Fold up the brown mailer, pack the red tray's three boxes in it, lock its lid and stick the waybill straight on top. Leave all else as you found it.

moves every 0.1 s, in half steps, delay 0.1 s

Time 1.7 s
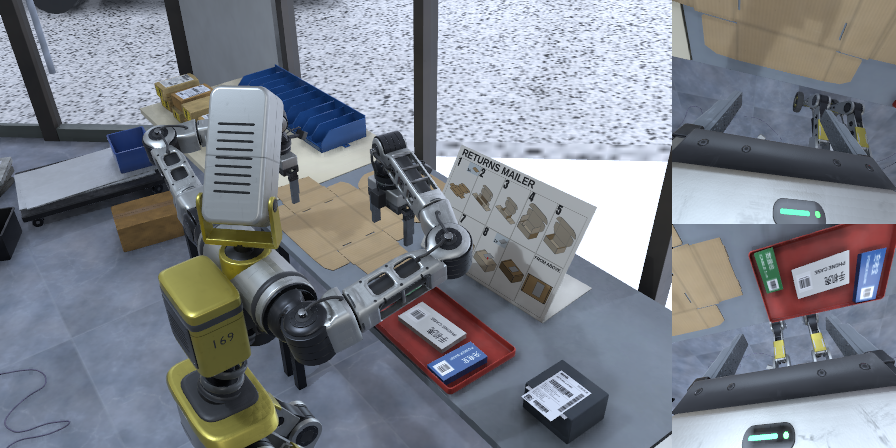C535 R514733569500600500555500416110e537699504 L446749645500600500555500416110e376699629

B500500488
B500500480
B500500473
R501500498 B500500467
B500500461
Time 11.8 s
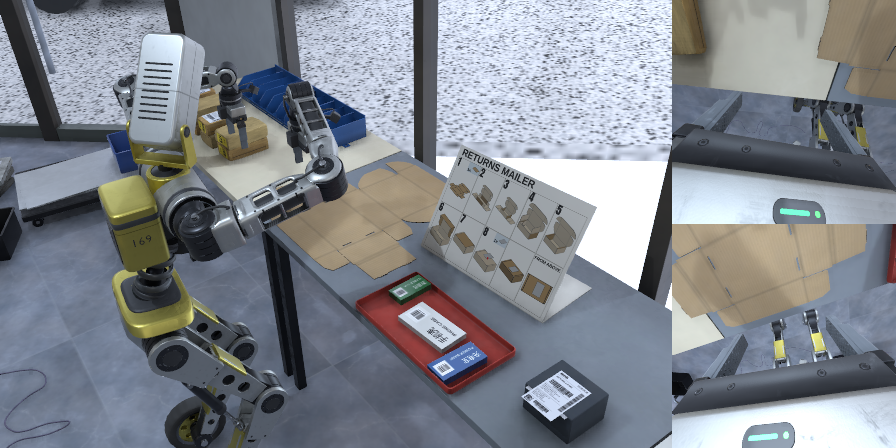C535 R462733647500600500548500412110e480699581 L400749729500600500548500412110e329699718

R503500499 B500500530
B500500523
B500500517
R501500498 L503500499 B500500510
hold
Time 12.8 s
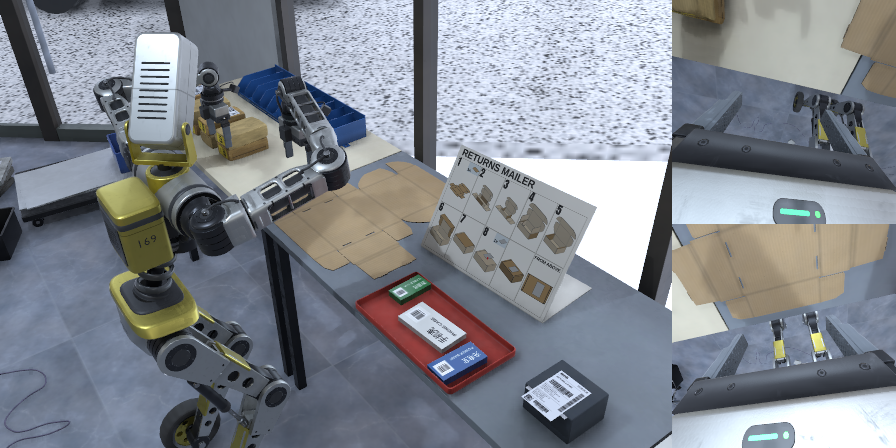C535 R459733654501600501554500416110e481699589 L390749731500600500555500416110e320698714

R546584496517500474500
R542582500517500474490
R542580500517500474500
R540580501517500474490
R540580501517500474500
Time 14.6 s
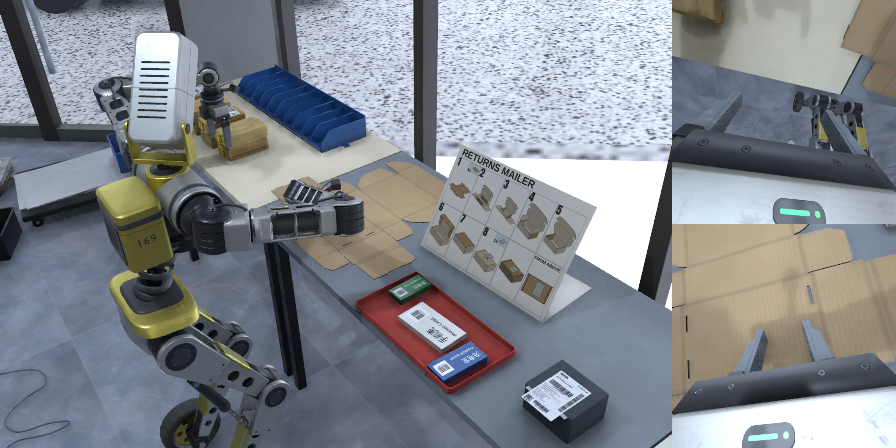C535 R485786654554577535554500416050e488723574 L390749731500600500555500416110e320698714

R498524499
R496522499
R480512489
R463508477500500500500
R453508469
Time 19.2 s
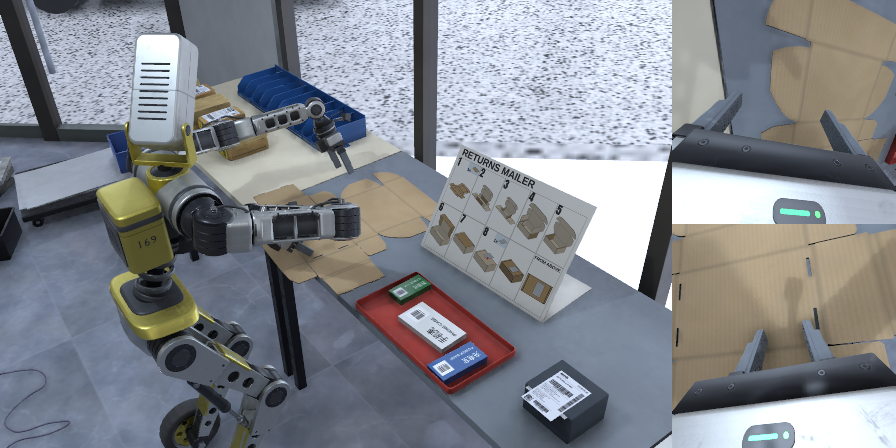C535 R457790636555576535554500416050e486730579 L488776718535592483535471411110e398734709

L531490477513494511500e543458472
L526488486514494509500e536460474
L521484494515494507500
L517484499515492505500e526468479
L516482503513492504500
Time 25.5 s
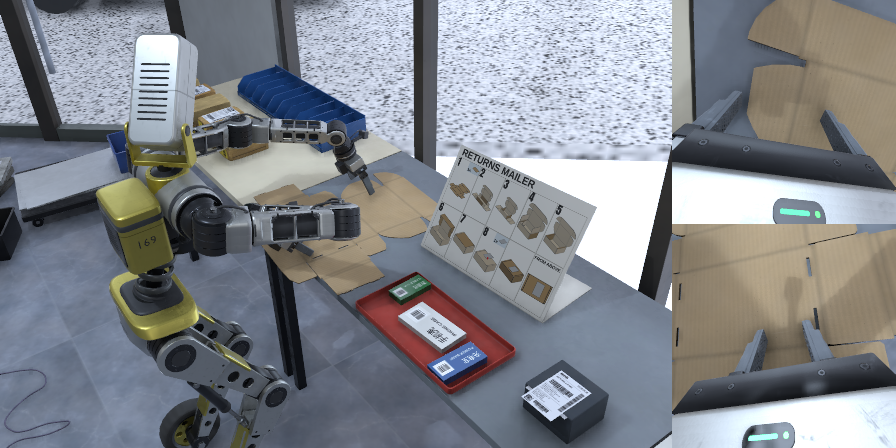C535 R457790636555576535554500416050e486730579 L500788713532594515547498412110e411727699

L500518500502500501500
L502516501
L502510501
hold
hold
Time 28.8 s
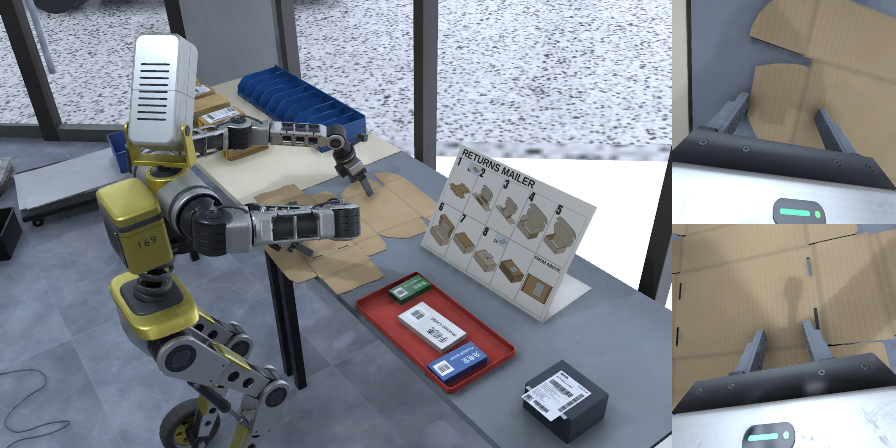C535 R457790636555576535554500416050e486730579 L500791714533593516548498412091e411729699

L501508496500502500497
hold
hold
L502508494503502503500
L502508494504500506497
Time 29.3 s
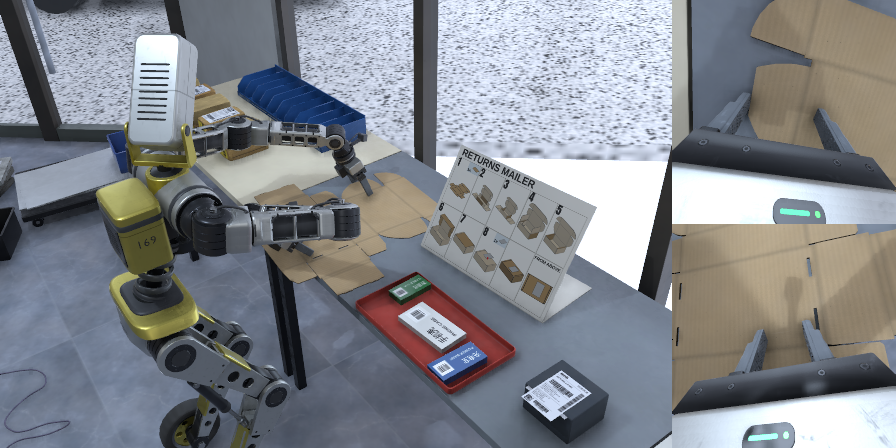C535 R457790636555576535554500416050e486730579 L499791714533593516547499412090e411729699

L502506494508500507500
L502504494512502508500
L502502494514502509500
L503502492516502510500
L503502492516502510500
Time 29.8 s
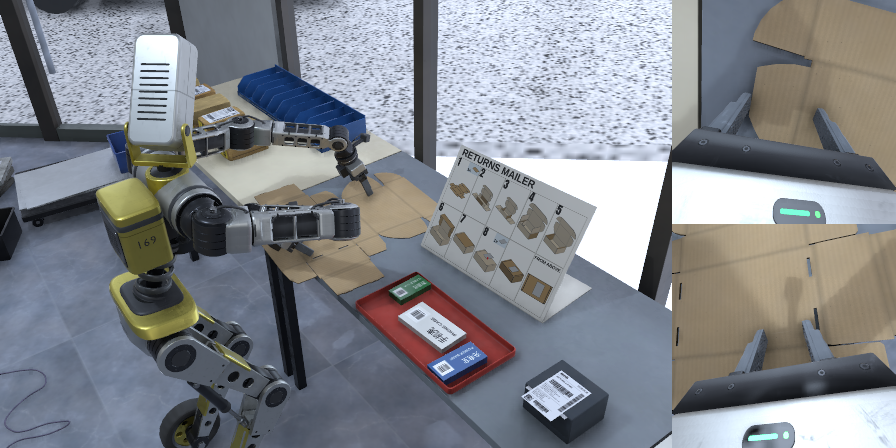C535 R457790636555576535554500416050e486730579 L500789714528593525547509412088e413727697

L504500493515502511497
L504502493515500511500
L503502492518500510500
L503500491518500510497
L503500491519500513500
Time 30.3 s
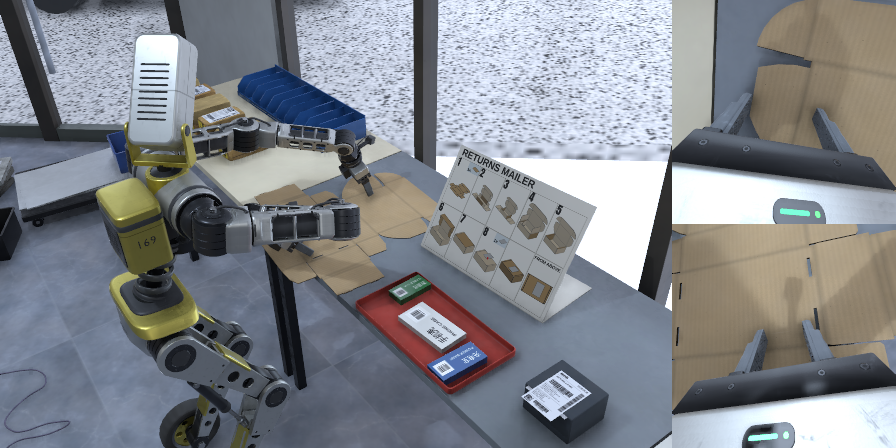C535 R457790636555576535554500416050e486730579 L500787713521590539546526415085e417726691

L504500489519500513500
L504500489520500511497
L504500489520502511500
L504502489517500512497
L503504491510500508500
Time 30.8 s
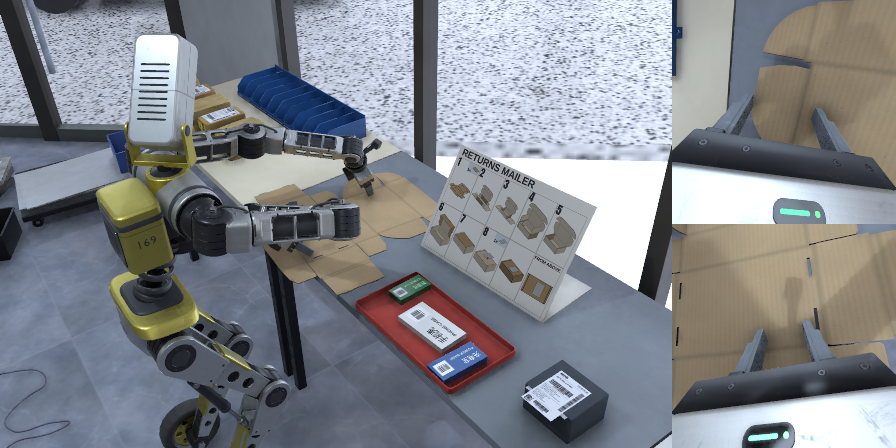C535 R457790636555576535554500416050e486730579 L501785712513583555542545422081e423726681

L503508492503500503497
hold
hold
L499498496497502501528
L499490497496500501531
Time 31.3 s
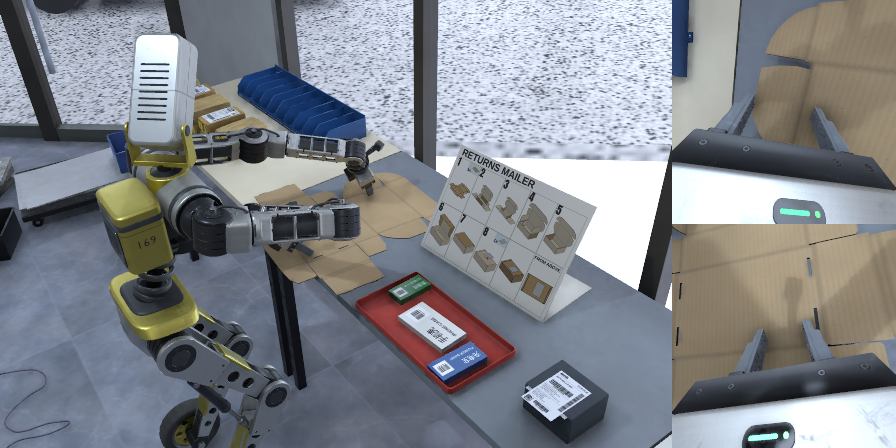C535 R457790636555576535554500416050e486730579 L501784712510581558542549424083e425727676

L499494496485498495500
L497496501476496490500
L495490509472494489500
R502512501 L496492507470494488500e478484545
L498492506469494485500
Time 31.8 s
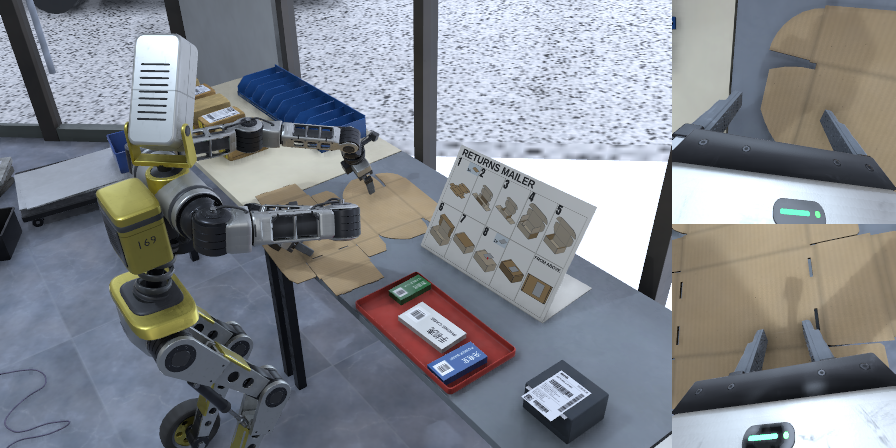C535 R457790636555576535554500416050e486730579 L500781712515589543547532418110e421724686

L497492509469494485500
L497492508468494487500
L496492507468492487500
L496492507469492485500
L497490508469494485500
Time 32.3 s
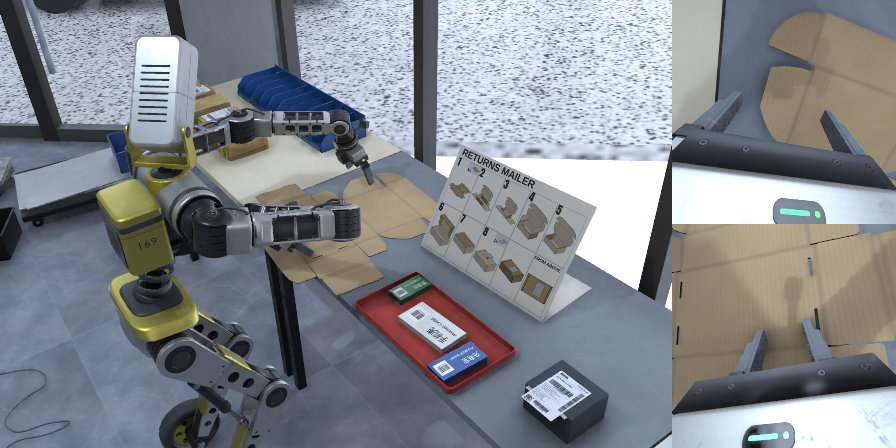C535 R457790636555576535554500416050e486730579 L498779714525595518555501416110e414722696

L497490508468494487500
L497488508470494488500
L497490508471494486500
L497490508471494486500
L498494506482496492500
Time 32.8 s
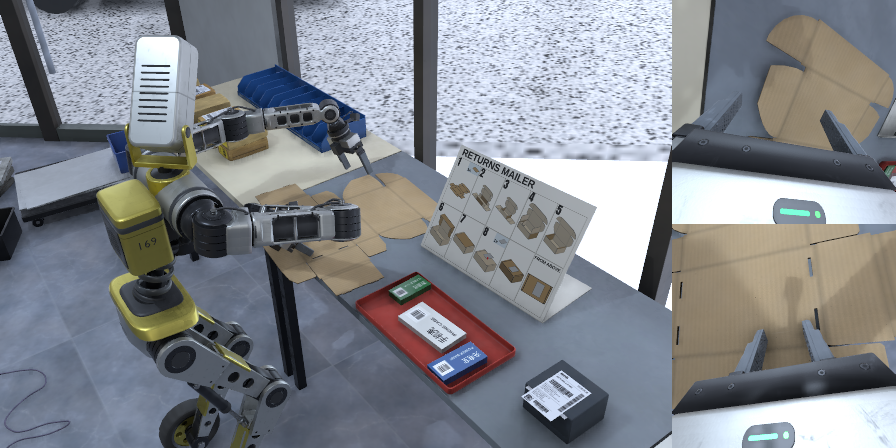C535 R457790636555576535554500416050e486730579 L497775716537592493558471424110e407724704

hold
hold
hold
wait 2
L503504499
hold
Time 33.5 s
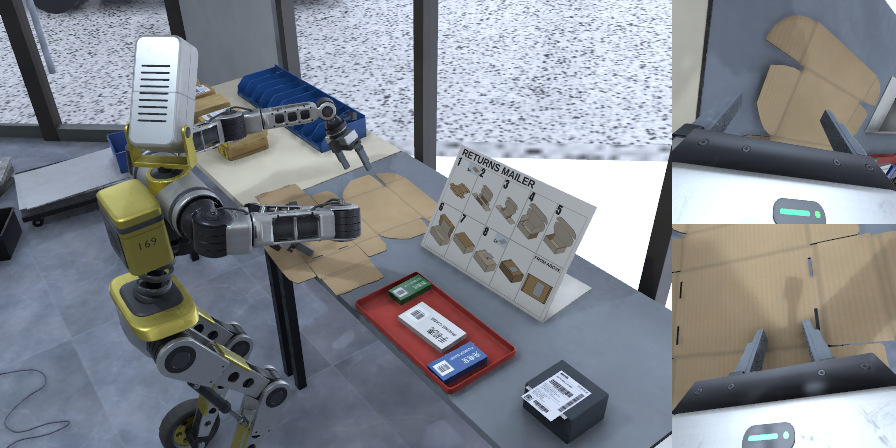C535 R457790636555576535554500416050e486730579 L497775716540591489558466426110e406725705

hold
hold
L501500504487498494500
L499500508475496487500
L498500512469496485500
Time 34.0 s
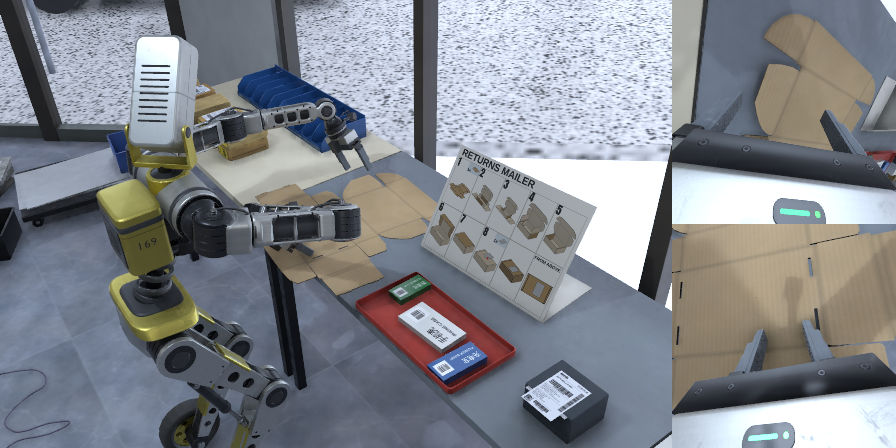C535 R457790636555576535554500416050e486730579 L497775717543589484557460429110e405726705

L499498510469496485500
L499500508469496485500
L497500508469496485500
L499498508470496483500
L499498510472496484500
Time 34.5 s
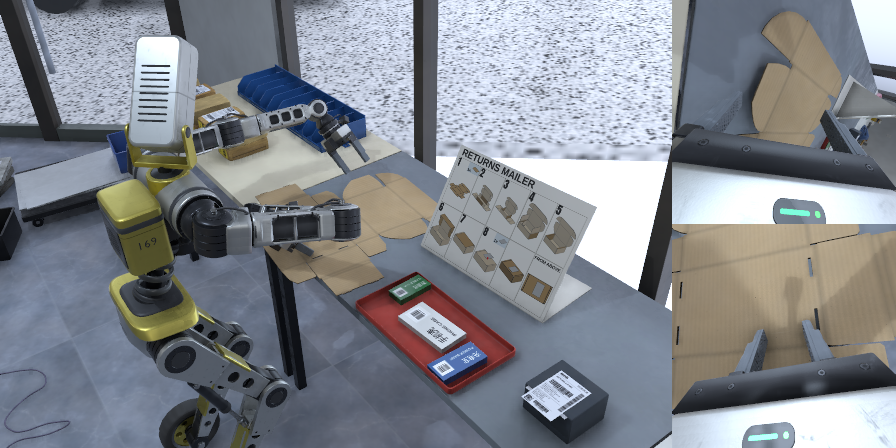C535 R457790636555576535554500416050e486730579 L497774719555574462552434446110e402731707

L499498510471496486500
L499498510471494486500
L497502508475492481500
L496508505479490476500e458540519
L494512506481488475500
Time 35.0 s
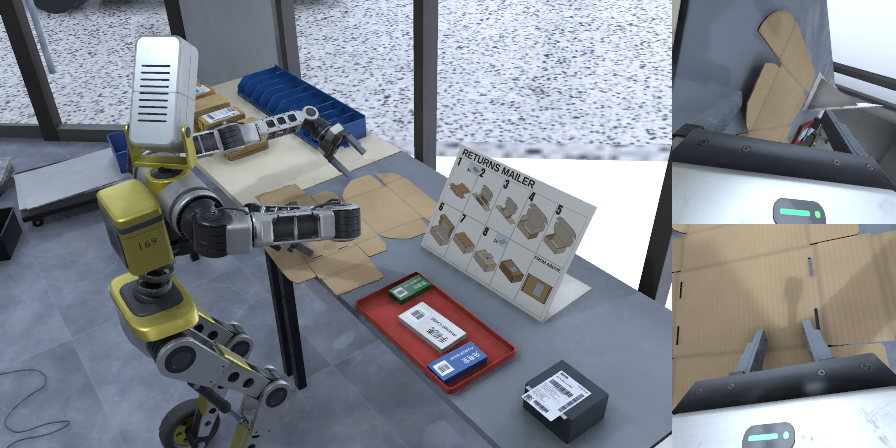C535 R457790636555576535554500416050e486730579 L496774721568552449542415468110e402736706

L494510504481488475500
L492510504481488475500
L494508504483488475500
L505506497491492484500
L519504487
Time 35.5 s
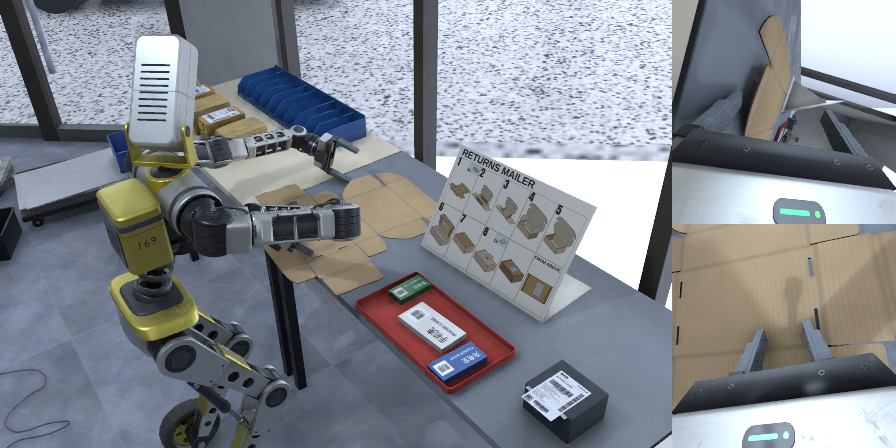C535 R457790636555576535554500416050e486730579 L494776722583527451523404487110e391748709

L525502481
L525502483
L525502483
L524502485
L516502491
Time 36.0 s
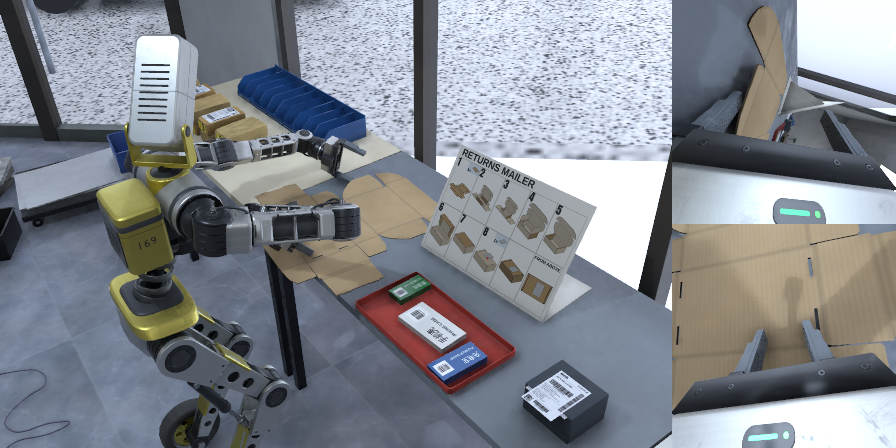C535 R457790636555576535554500416050e486730579 L500776717583526451522403487110e395749705

hold
hold
hold
L497492497501500492500
L492482493503500484500
L491476490504500480500
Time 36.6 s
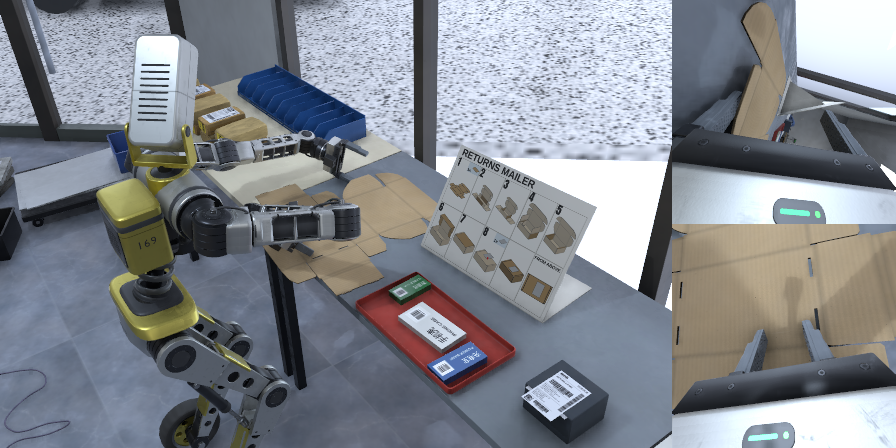C535 R457790636555576535554500416050e486730579 L501775716584524452520403486110e395749705

L491476489505500479500
L491476489505502479500
L490478486504504480500
L491480484504506480500
L491482482504506480500
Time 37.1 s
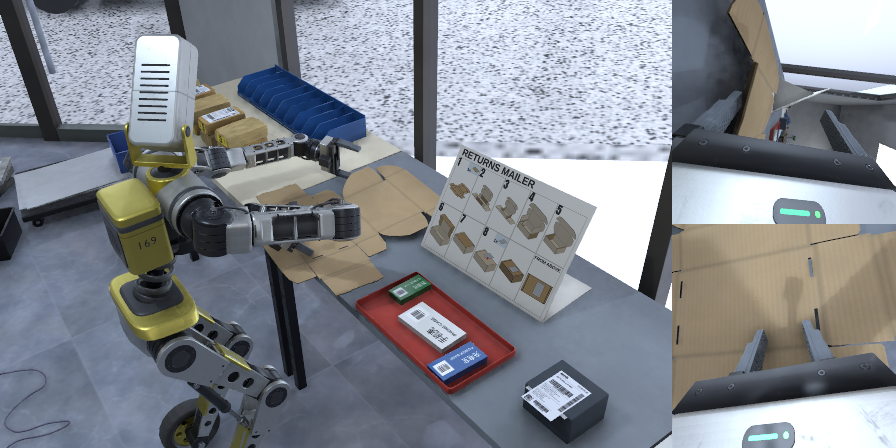C535 R457790636555576535554500416050e486730579 L498769713587511452502402481110e388756706

L490484480504508480500
L490484480504508482500
L490486480504508482500
L489484477504508480500
L489486477503508480500
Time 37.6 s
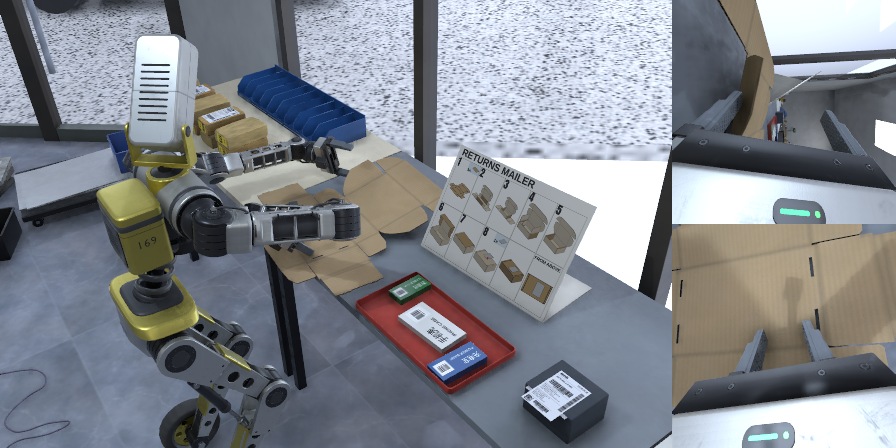C535 R457790636555576535554500416050e486730579 L495764709585499447483404476110e386759704

L490486480502508482500
L494490485501506490500
L499496489
hold
hold
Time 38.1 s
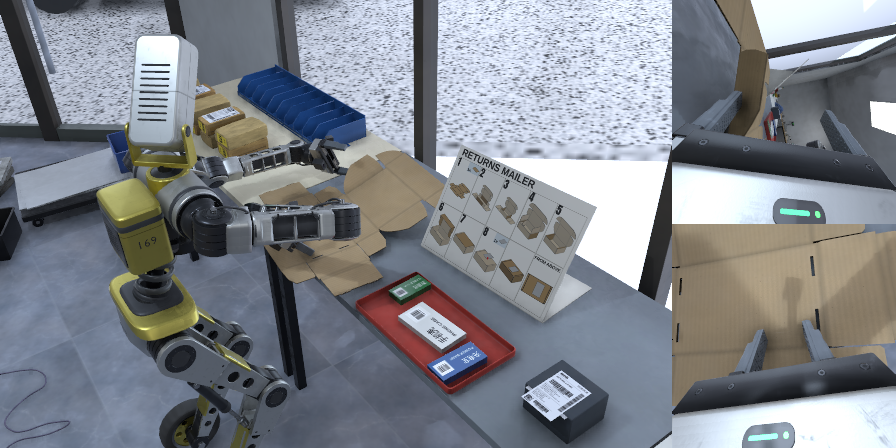C535 R457790636555576535553500415050e486730579 L493761706582490443471408474110e385762703

R497516501
R497518501 L499500496498502499500
L494494494502506494500e503492505
L488488492508512488500
L482480490513514486500
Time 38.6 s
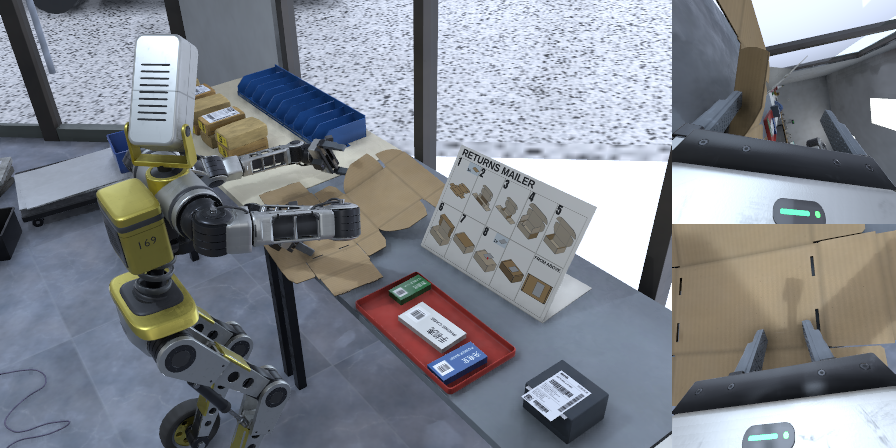C535 R457790636556575535553500415050e486730579 L492761705580489441467410473110e385761703

L479480489513512486500
L475476487513510486500
L475478487515510486500
L473480487515510486500
L473484485515510486500
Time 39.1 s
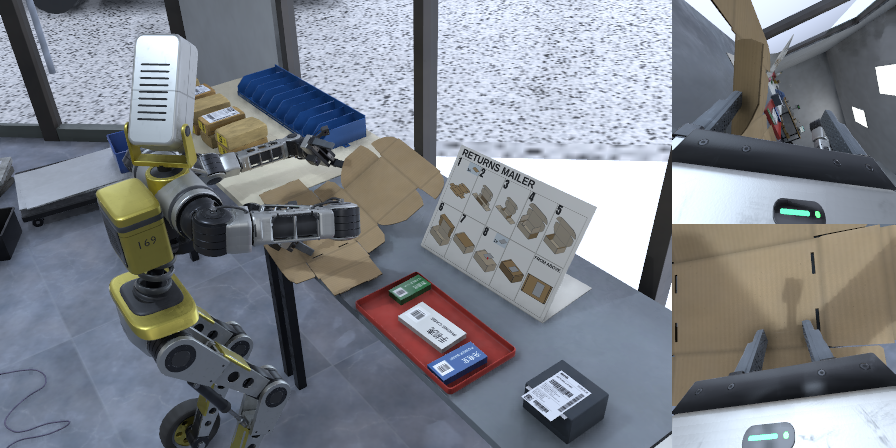C535 R457789636556575535553499415050e486730579 L486755702572488432453420464110e383760705

L472486484515508486500
L472484482516508484500
L472486484518508485500
L472488484517508487500
L470490483517508487500
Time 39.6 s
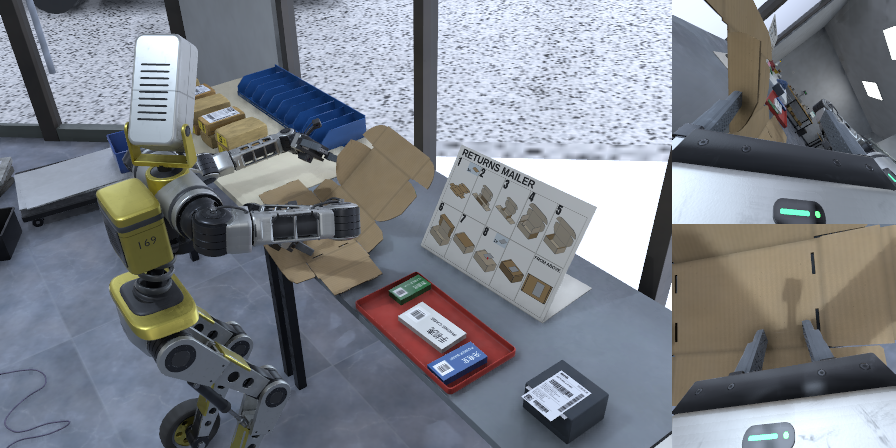C535 R457789636556575535554499416050e486730579 L478751698566491425440434455110e378761707

L470492483517508487500
L470494483517506487500e473500510
L468494483517506487500
L468496481517506487500
L468498481518506485500
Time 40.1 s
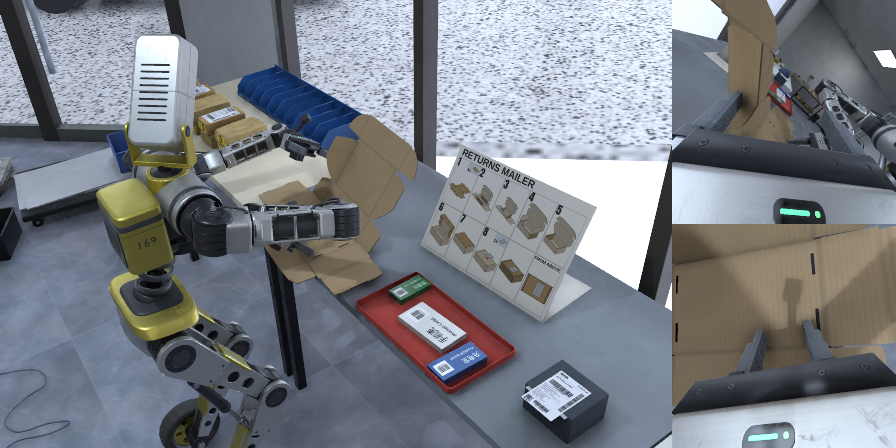C535 R457789636556575535554499416050e486730579 L469749693561496421430450449110e371761709

L468502483518506485500
L471504486517504487500
L482502490511502493500
L495500496
hold
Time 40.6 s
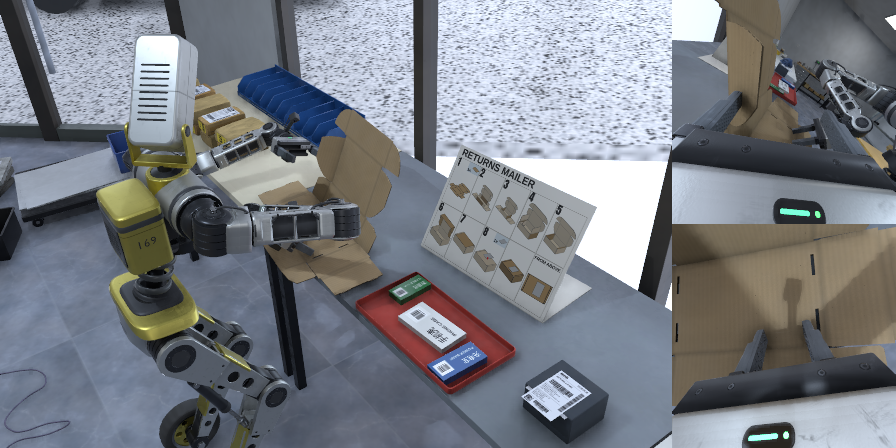C535 R457789636556575535554499416050e486730579 L462749690559501419425465444110e364762709

hold
L487502494506502494500
L473504487513504487500
L468508483516504484500
L468510483518504483500
L468510483518504483500e466500501
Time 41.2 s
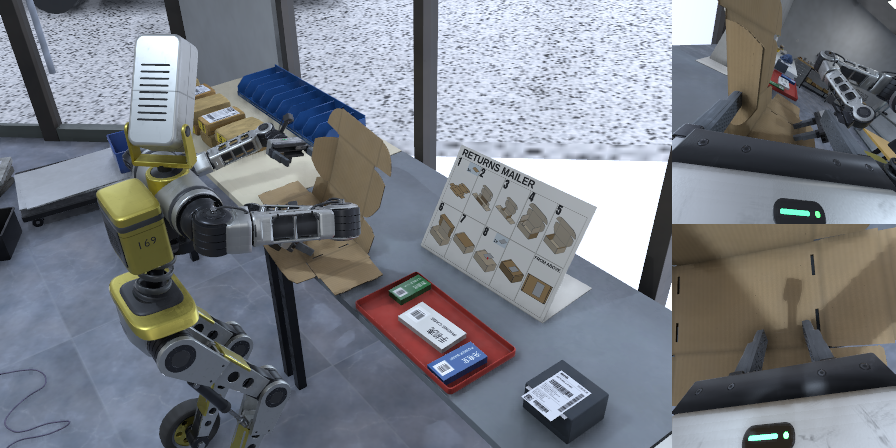C535 R457790636556575535554499416050e486730579 L458750687558503419422475443110e360763709

L468512483518502485500
L468514481518502485500
L470516483516502484500
L469518485517502482500
L470522483518502483500
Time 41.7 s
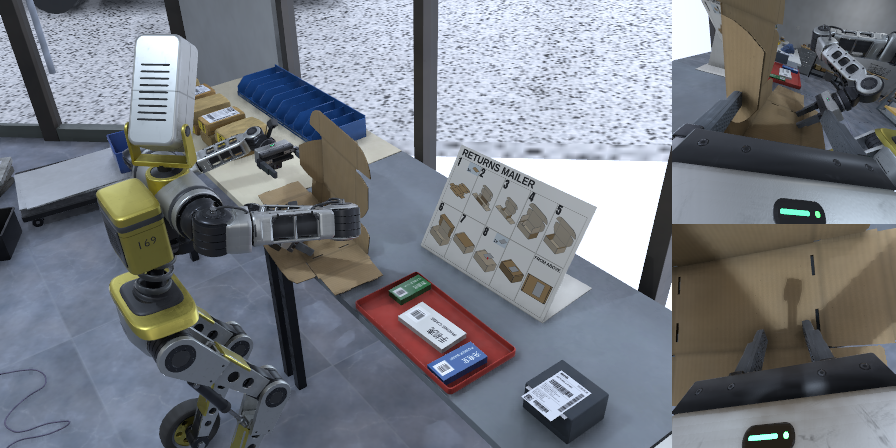C535 R457790636555575535554499416050e486730579 L449753683558508419419497442110e350764708

L472522484518502485500
L473522485518502485500
L473524487518500485500
L473526485518500485500
L475528485518500483500
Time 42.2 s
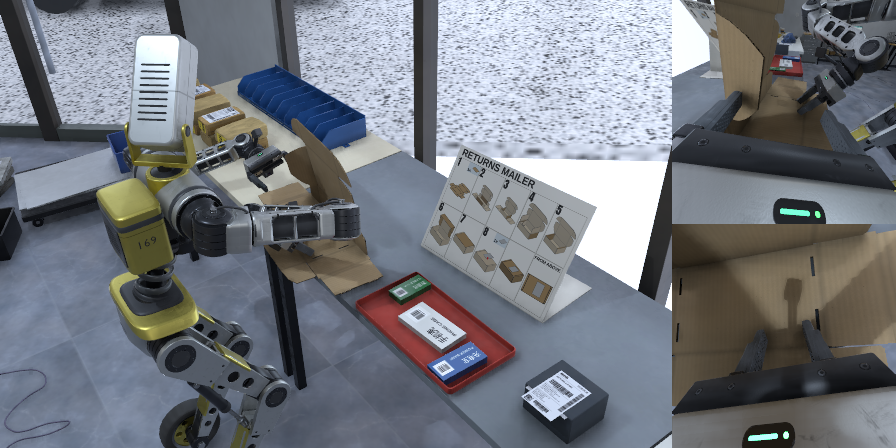C535 R457790636555575535554500416050e486730579 L441759679560513421420519443110e340766705

L477530488518498483500e465502486
R500518500 L477530488516498484500
L480530489515498486500
L489520494511500491500
L497510497
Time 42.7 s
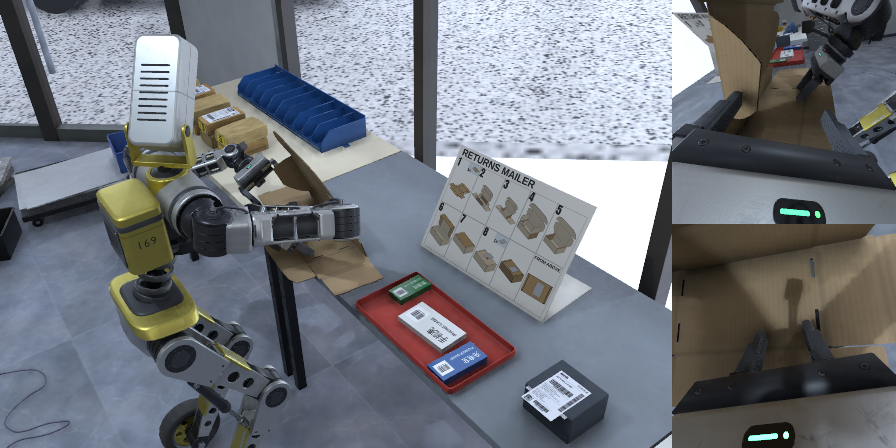C535 R457790636555576535554500416050e486730579 L435766676564517425426539445110e330767701

hold
hold
L513486506490502509500
L523470512482504517500
L530464518478504520500
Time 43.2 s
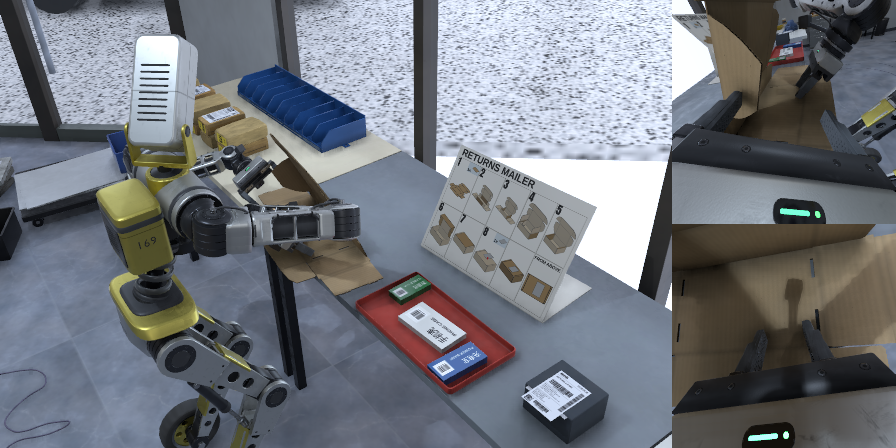C535 R457790636555575535554500416050e486730579 L435766676563517424425538446110e331767701

L532464519478504522500
L534468518476504521500
L536470518477502520500
L537474521478502520500
L539476522478500520500
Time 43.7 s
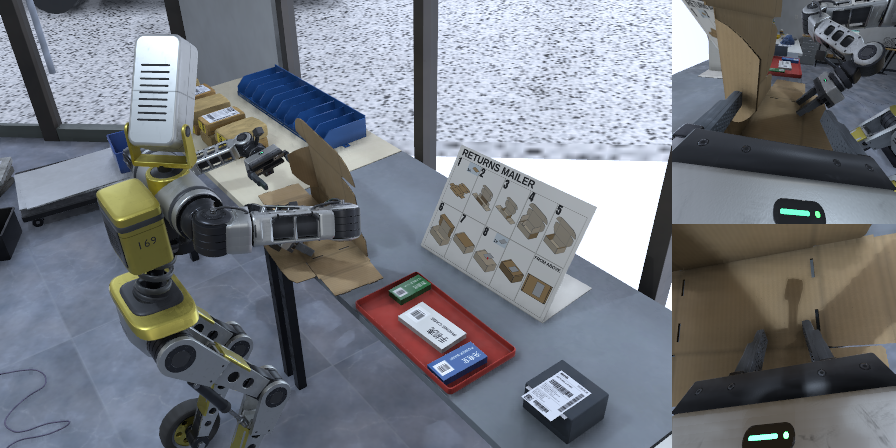C535 R457790636555576535554500416050e486730579 L443757681558512420419511443110e343765707

L541478522477500520500
L541480522477498520500e545490511
L541482522478498520500
L543486523478498520500
L545490524477498520500
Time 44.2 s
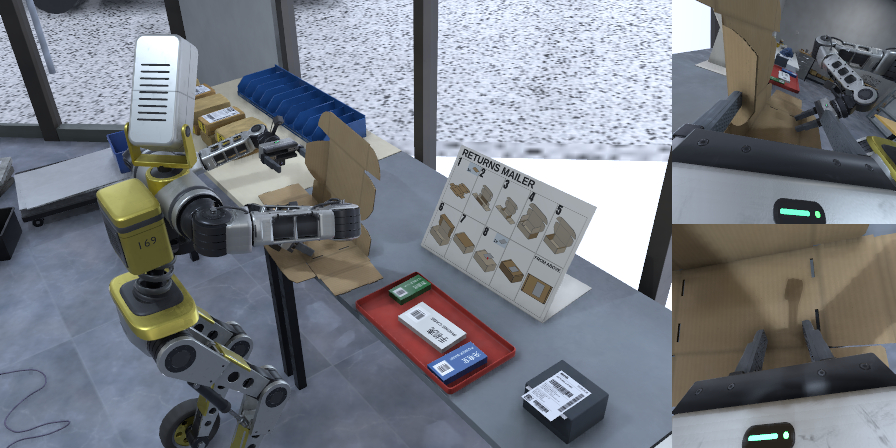C535 R457790636555576535554500416050e486730579 L454751687557506418420483443110e355763710

L541494522479496518500
L525496513488498511500
L511500506
hold
hold
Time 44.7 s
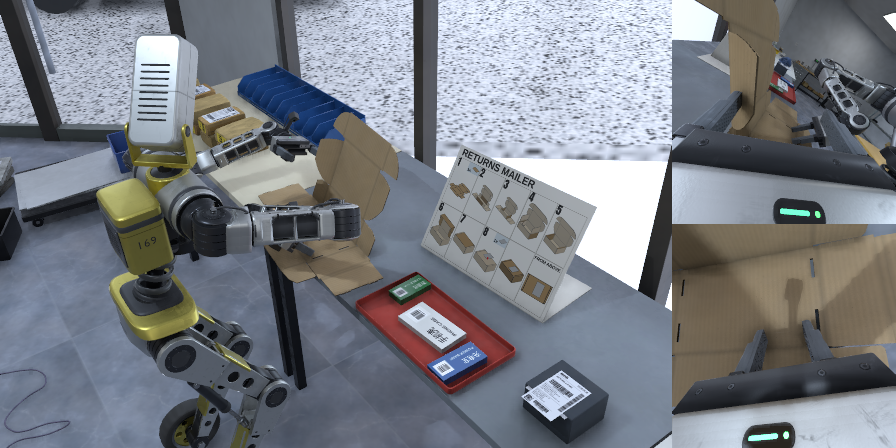C535 R457790636555576535554500416050e486730579 L462749691558501418424465445110e364762710

L515500511487498506500
L528498524474496514500
L532498530469494517500
L532500532470494515500
L528504537473494510500
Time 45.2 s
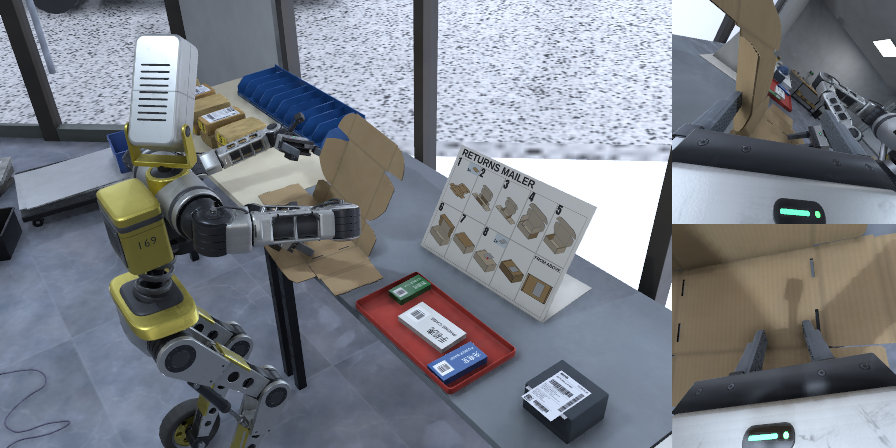C535 R457790636555576535554500416050e486730579 L466749695560494420428452449110e368762709

L522508541478494508500
L519510544481496506500
L515510543484496505500
L505510542e515484507
L495508540497498501500
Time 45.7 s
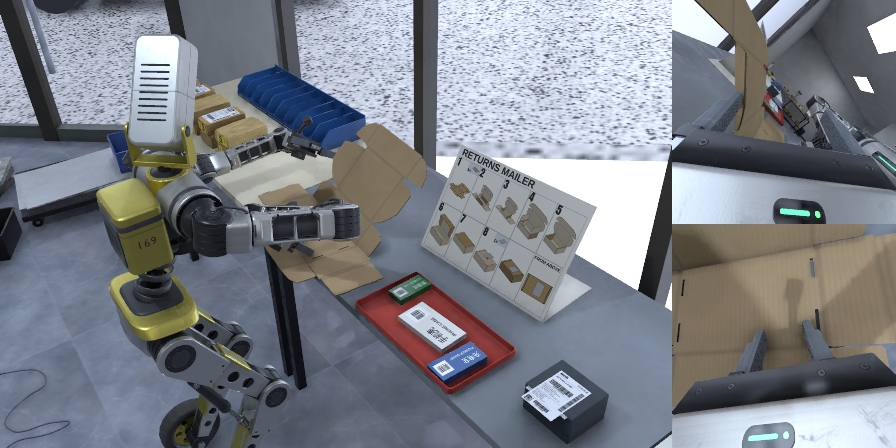C535 R457790636555576535554500416050e486730579 L471750706564483425434437458110e376761707

L495504528
hold
hold
hold
hold
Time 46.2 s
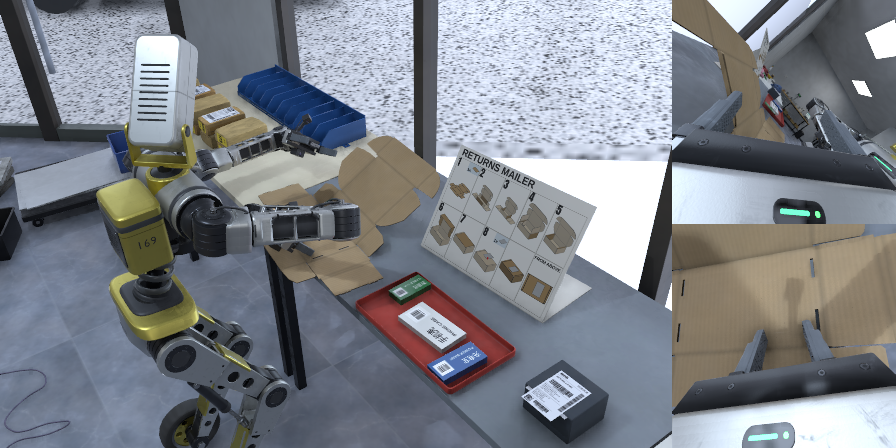C535 R457790636555575535554500416050e486730579 L471751711565482426435436458110e377759709

hold
L501502503
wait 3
L507518504492498510500
L514536509483494520500
L516544510480492523500
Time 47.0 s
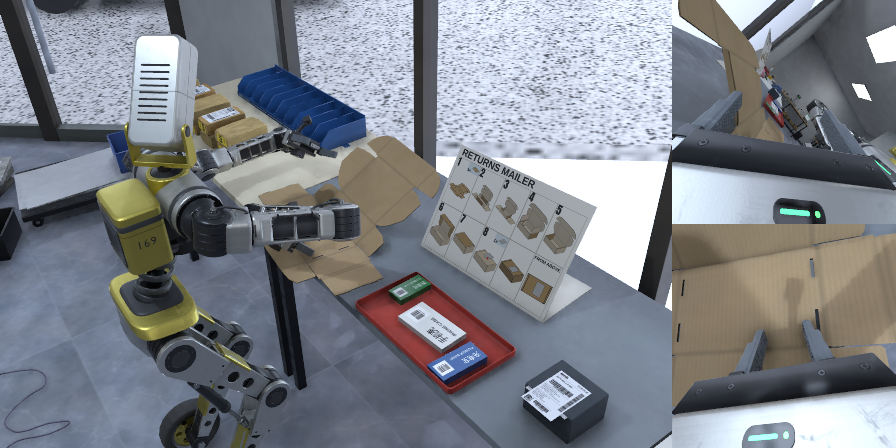C535 R457790636555575535554500416050e486730579 L471753712567483428439432460110e377759709

L516540508480492523500
L518538504480492523500
L521534501482492521500
L527522490488492517500
L532510479492494510500
